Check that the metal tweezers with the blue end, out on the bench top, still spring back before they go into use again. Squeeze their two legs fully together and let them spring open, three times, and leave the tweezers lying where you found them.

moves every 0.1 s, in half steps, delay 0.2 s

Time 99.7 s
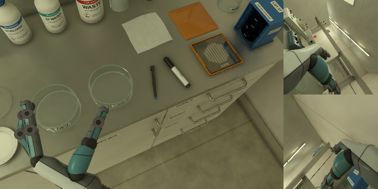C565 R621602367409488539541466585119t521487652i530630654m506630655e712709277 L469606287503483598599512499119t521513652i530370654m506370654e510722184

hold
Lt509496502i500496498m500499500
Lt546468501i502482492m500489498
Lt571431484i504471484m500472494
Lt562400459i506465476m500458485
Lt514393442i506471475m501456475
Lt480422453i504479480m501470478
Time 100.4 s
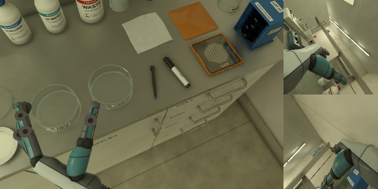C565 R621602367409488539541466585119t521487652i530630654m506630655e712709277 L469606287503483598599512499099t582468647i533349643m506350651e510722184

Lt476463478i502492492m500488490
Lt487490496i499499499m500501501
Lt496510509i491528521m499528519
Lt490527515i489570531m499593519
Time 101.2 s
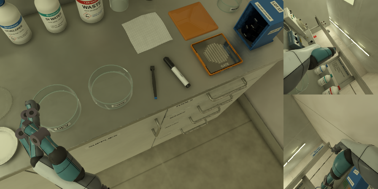C565 R621602367409488539541466585119t521487652i530630654m506630655e712709277 L469606287503483598599512499000t560408609i525414659m506428632e510722184

Lt488508494i500504499m500502492
Lt497502497i501507498m500501495
L506504503496500501500t498502498
L517512509490500504500t498502498i501504499
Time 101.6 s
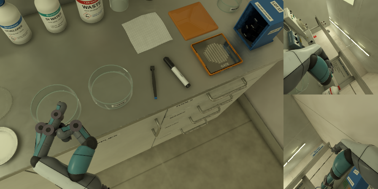C565 R621602367409488539541466585119t521487652i530630654m506630655e712709277 L469606287503483598599512499000t532443602i525435655m508446596e510722184

L530524516484502507500i500503499
L541534522479504510500
L548542523473504513500
L556546526469504514500i500501500e468482473
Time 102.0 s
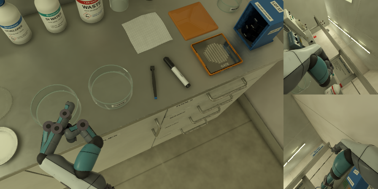C565 R621602367409488539541466585119t521487652i530630654m506630655e712709277 L474610289504491600599516497000t530446600i526439654m508446593e509721181

L559550526466504514500
L561550527465504515500
L559552529465504515500
L558550527465504515500
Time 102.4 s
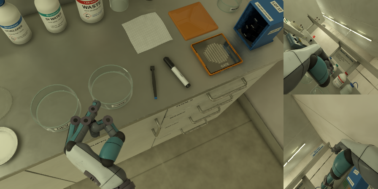C565 R621602367409488539541466585119t521487652i530630654m506630655e712709277 L486621295506514599597524491000t530446600i526440654m508446593e503718178

L558550527466506514500e466474514
L558552530466506514500e467474521
L556552532465504515500e473474535
L556552537465504515500e480476548
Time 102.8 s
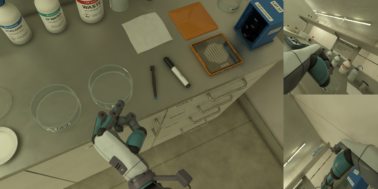C565 R621602367409488540541466585119t521487652i530630654m506630655e712709277 L498633300505538592593531482000t530446600i526440654m508446593e497714181

L552546539467504512500e485478554
L544540536472504511500e490482552
L534532531477504508500e494486545
L525526526482504507500
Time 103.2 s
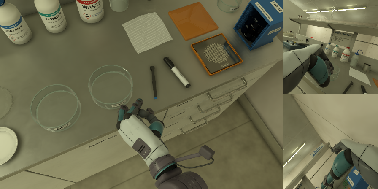C565 R621602367409488540541466585119t521487652i530630654m506630655e712709277 L509644308502559581589536472000t530446600i526440654m508446593e495710191

L515516519487502504500
L508510511491502503500
L504504507
hold
